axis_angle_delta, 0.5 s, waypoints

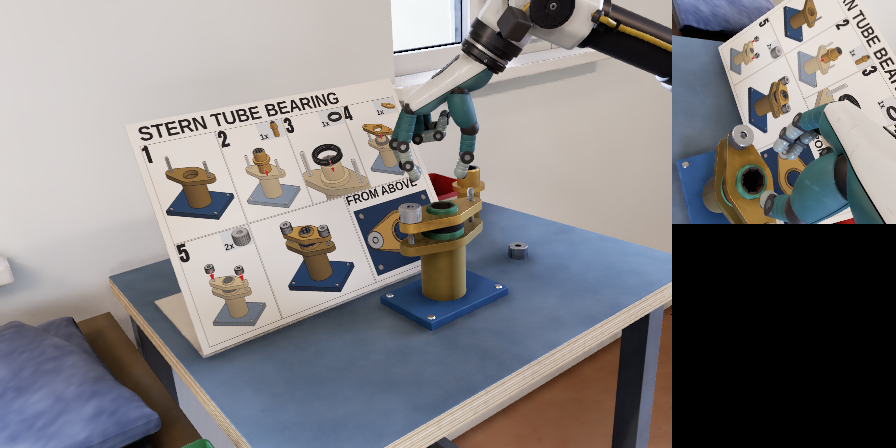R 411 -312 181, 0 0 -100, 99 16 0, 40, tips 15 19 125, 24 74 126, 6 75 125, -10 40 66, -21 39 59. Base. Camera 246 401 383, 37 -86 -34, -93 -37 -9

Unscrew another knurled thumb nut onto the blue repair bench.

position: 1.5 2.9 -0.3; rotation: -0.01 0.00 -1.00 35.2; gripper: 4.1; thumb: 0.0 0.0 0.0; index: 0.0 0.1 0.0; middle: 0.0 0.0 0.0; ring: 0.0 0.0 0.0; little: 0.0 0.0 -0.1
base: 0.0 0.0 0.0
